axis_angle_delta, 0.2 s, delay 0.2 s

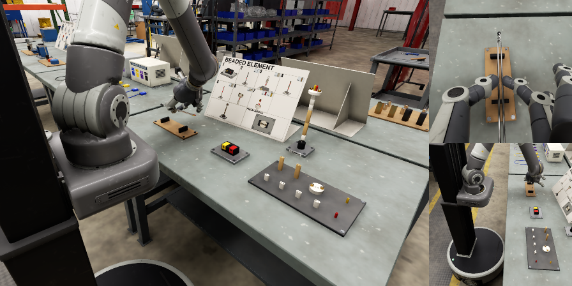R 462 317 103, 0 67 -75, 100 0 0, 4, tips 0 -15 175, 30 100 175, 0 12 177, -30 96 176. Camera -52 -535 504, 56 66 -50, 77 -64 2

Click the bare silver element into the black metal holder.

position: 0.4 -2.3 3.0; rotation: -0.63 0.50 -0.60 12.0; gripper: 0.0; thumb: 0.0 1.8 -0.8; index: 0.0 0.0 0.0; middle: 0.0 -2.7 -1.4; ring: 0.0 0.0 0.0
